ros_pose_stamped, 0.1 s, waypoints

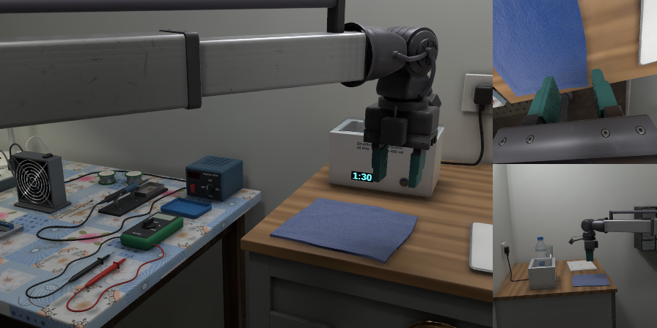R 744 -465 997, 0 0 -100, -9 -100 0, 42. Base. Camera -25 -593 1247, 85 43 -30, 44 -90 -1
pose: {position: {x: 0.7441, y: -0.4649, z: 0.9967}, orientation: {x: 0.999, y: -0.045, z: 0.001, w: 0.000}}
gripper: {position: 0.0423}
base: {forward: 0.0000, left: 0.0000, turn_left: 0.000}

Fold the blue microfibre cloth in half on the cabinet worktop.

pose: {position: {x: 0.7441, y: -0.4649, z: 0.9583}, orientation: {x: 0.999, y: -0.040, z: 0.000, w: -0.001}}
base: {forward: 0.0000, left: -0.0001, turn_left: 0.000}
